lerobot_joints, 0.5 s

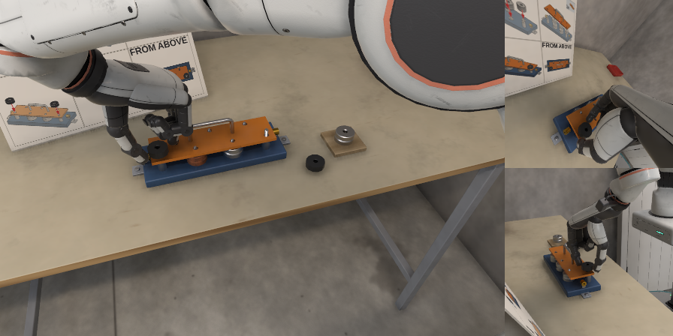R joints -42 47 64 -67 101 84, 641 341 77, -1 -1 -100, 41 -91 1, 24, tips 21 34 177, 21 98 179, 9 62 105, -14 57 94, -30 55 84. Torso joints 465. Camera 139 359 507, 65 -25 -72, -36 -93 0
{"j1.pos": -41.8, "j2.pos": 46.8, "j3.pos": 64.0, "j4.pos": -66.6, "j5.pos": 101.4, "j6.pos": 84.3, "grip.pos": 18, "thumb_x.pos": 21.0, "thumb_y.pos": 34.4, "thumb_z.pos": 176.5, "index_x.pos": 21.4, "index_y.pos": 98.3, "index_z.pos": 178.5, "middle_x.pos": 9.3, "middle_y.pos": 61.5, "middle_z.pos": 105.4, "ring_x.pos": -14.2, "ring_y.pos": 56.8, "ring_z.pos": 93.6, "little_x.pos": -30.0, "little_y.pos": 55.4, "little_z.pos": 84.4, "t1.pos": 464.9}

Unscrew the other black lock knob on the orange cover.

{"j1.pos": -41.8, "j2.pos": 46.8, "j3.pos": 63.9, "j4.pos": -66.7, "j5.pos": 101.5, "j6.pos": 84.2, "grip.pos": 10, "thumb_x.pos": 21.7, "thumb_y.pos": 42.2, "thumb_z.pos": 175.2, "index_x.pos": 22.1, "index_y.pos": 88.2, "index_z.pos": 176.9, "middle_x.pos": 9.2, "middle_y.pos": 61.6, "middle_z.pos": 104.1, "ring_x.pos": -14.4, "ring_y.pos": 57.5, "ring_z.pos": 92.9, "little_x.pos": -29.8, "little_y.pos": 55.4, "little_z.pos": 83.4, "t1.pos": 464.9}
